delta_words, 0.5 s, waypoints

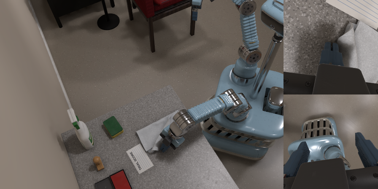R 215 1227 1363, 0 100 0, 34 0 94, 94. L -18 1259 516, -40 91 -15, -66 -17 73, 2. Camera 2188, -8 84 54, 100 10 0

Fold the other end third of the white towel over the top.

R down 1 away 1 tipaway 0 L left 2 up 18 away 3 tipnear 6 cw 2 close 2
